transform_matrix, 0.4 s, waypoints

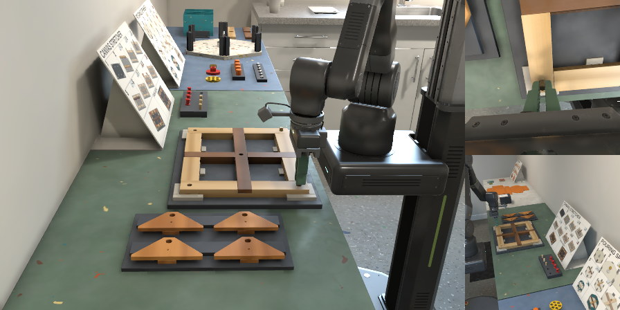R 284 282 902, 1 -1 -100, 0 -100 1, 9. Base. Camera 468 1238 1396, -3 -91 -42, -100 3 2
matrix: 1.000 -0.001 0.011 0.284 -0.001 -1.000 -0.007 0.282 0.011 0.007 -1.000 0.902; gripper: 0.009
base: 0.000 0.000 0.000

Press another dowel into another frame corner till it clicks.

matrix: 1.000 -0.001 0.012 0.284 -0.001 -1.000 -0.007 0.282 0.012 0.007 -1.000 0.898; gripper: 0.000
base: 0.000 -0.001 0.000
